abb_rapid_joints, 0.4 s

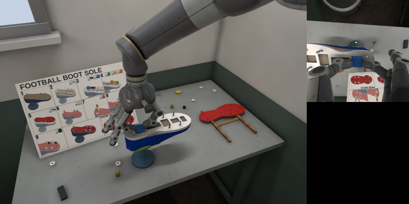R joints -30 49 16 78 -29 67 -81, 545 430 170, -5 2 -100, -34 94 3, 23, tips 0 -26 158, 30 96 176, 0 20 160, -30 109 170. Torso joints 805. Base. Camera 27 379 656, 81 0 -59, -1 -100 -2
MoveAbsJ [-30.4,48.6,16.0,77.9,-29.3,66.5,-80.7], vmax, fine, tool0;
g_MoveTo 22.6;
Set_thumb [0.0,-25.6,158.4];
Set_index [30.3,96.0,176.1];
Set_middle [0.0,20.3,160.5];
Set_ring [-30.3,108.5,170.0];
Set_torso [805.3];
Set_base [0.0,0.0,0.0];

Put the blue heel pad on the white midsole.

MoveAbsJ [-30.4,49.0,15.8,77.6,-29.4,66.3,-80.6], vmax, fine, tool0;
g_MoveTo 7.7;
Set_thumb [0.0,-21.1,156.2];
Set_index [30.3,95.9,176.2];
Set_middle [0.0,14.4,157.9];
Set_ring [-30.3,108.8,169.9];
